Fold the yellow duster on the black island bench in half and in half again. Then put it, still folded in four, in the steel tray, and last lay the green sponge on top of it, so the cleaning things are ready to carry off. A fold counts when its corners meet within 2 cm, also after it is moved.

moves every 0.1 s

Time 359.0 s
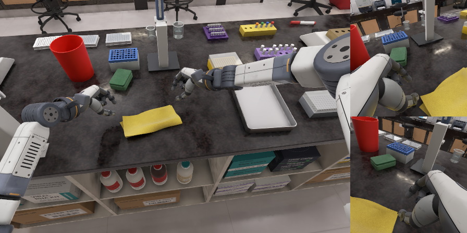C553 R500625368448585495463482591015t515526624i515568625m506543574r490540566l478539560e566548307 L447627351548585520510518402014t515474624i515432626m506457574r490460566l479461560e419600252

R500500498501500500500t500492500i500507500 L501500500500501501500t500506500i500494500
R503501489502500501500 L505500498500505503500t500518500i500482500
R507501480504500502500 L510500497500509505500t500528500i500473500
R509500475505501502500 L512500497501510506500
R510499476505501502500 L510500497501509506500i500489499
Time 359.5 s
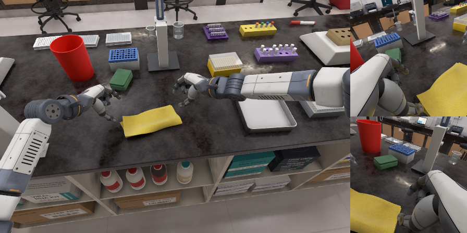C553 R502625361446584499463477590026t515518624i515575625m506543574r490540566l478539560e581558301 L451627350545588516498518402052t515499625i515407626m506457574r490460566l479461560e419599253

R510498478505500502500 L508500497501508505500
R508497478505500502500 L508501498500507504500
R509498477505501502500 L509501498500507504500
R510499472506501502500 L511500497501509505500
R512499467507501503500 L512500497501511506500
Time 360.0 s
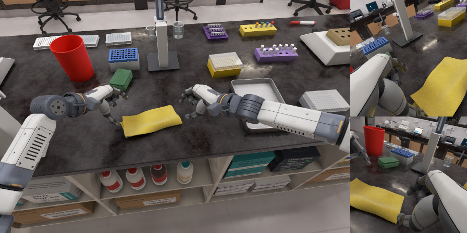C553 R508624349444582509466467588026t515518624i515575625m506543574r490540566l478539560e595573284 L455628349539592510482518403058t515503624i515404625m506457574r490460566l479461560e419598256

R513499464507501503500 L513500496501512507500
R512499466507501503500 L512500496501511507500
R511499468507500503500 L511500497501510506500
R511500469506500502500 L511501497501510506500
R511500469506501502500 L511501496501510506500
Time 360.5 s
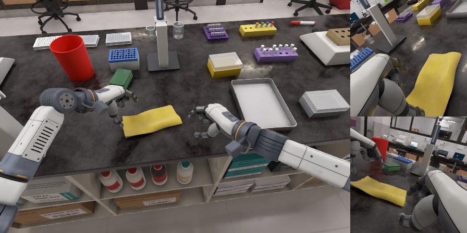C553 R515623331440577520469454583026t515518624i515575625m506543574r490540566l478539560e603582260 L462628347529596505460516410058t515503624i515404625m506457574r490460566l479461560e420596260

R511500469506501503500 L511501496501510506500
R511500468506501503500 L512500497501510506500
R511500470506501502500 L514500496500512507500
R511501472506500502500 L517501495501515508500
R507501482 L518501494501516509500
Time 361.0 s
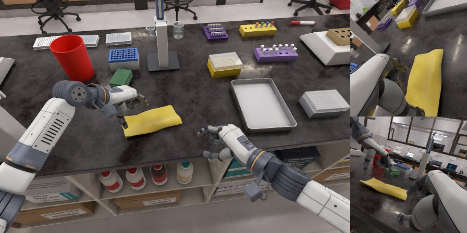C553 R522622316437571530473443578026t515518624i515575625m506543574r490540566l478539560e603586235 L468628345517599501439511421058t515503624i515404625m506457574r490460566l479461560e422594265

R503501493 L518501494501516510500
L516503496502516510500
L513506496501516509500
R500500500500501500500 L510511496501511506500
L508517498
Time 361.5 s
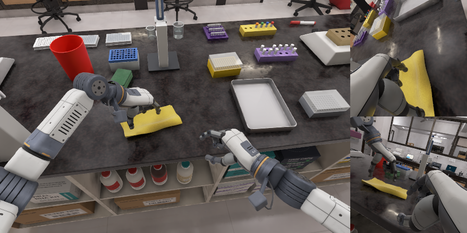C553 R522622314437571531473442577026t515518624i515575625m506543574r490540566l478539560e603586233 L476631342500600500419500441058t515503624i515404625m506457574r490460566l479461560e426592271

R500500500500500500500 L505519498
L501516499
L500513500
L500512500
L500508500
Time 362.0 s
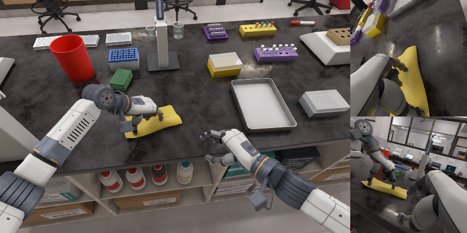C553 R522622314437571531473442577026t515518624i515575625m506543574r490540566l478539560e603586233 L477640342500600500419501441058t515503624i515404625m506457574r490460566l479461560e428594270

hold
hold
hold
L500502501
L500503501
hold
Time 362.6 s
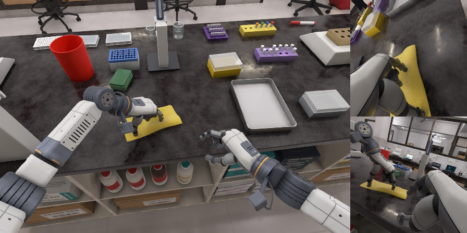C553 R522622314437571531473442577026t515518624i515575625m506543574r490540566l478539560e603586233 L477640342500600500419500441059t516504624i515404625m506457574r490460566l479461560e428594270

Lt499498500
Lt499498501
hold
Lt499497501
L500502497500496500500
L502502495500491500500
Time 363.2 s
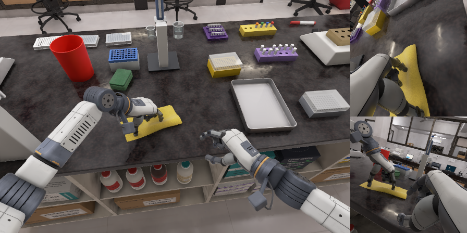C553 R522622314437571531473442577026t515518624i515575625m506543574r490540566l478539560e603586233 L477640342500600500421500439058t514503625i515404625m506457574r490460566l479461560e428595269

L503502493500488499500
L504502492500487499500
L504502492500486499500t502498500
L504503492499485500500
L504503491499484500500t503499500
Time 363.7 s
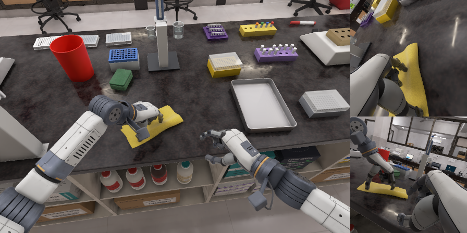C553 R522622314437571531473442577026t515518624i515575625m506543574r490540566l478539560e603586233 L479640338500600500439500420056t513501624i515404625m506457574r490460566l479461560e428599264

L505503491500483500500
L505502491500482499500t504500500
L505502491500481499500
L504503491500481500500t504501500
L505503492500481500500
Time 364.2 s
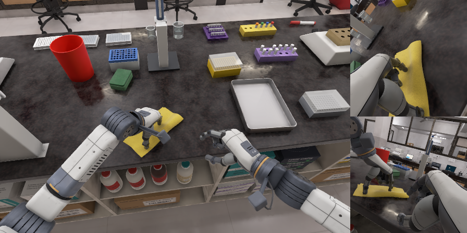C553 R522622314437571531473442577026t515518624i515575625m506543574r490540566l478539560e603586233 L482640334500600500468500405056t515502624i515404625m506457574r490460566l479461560e432604259

L505502492500481499500
L505502492500481499500
L505502492500481500500t502501500
L505502492500481500500e513505496
L505502493500482500500e508502500
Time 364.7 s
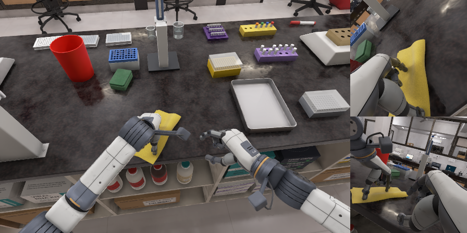C553 R522623314437571531473442577026t515518624i515575625m506543574r490540566l478539560e603586233 L484640330500600500502500400057t516503624i515404625m506457574r490460566l479461560e440608256

L504502494500483500500e510502500
L504502494500483500500e514504498
L504502494500484500500t501500501
L503502494500485500500
L503503495500486500500
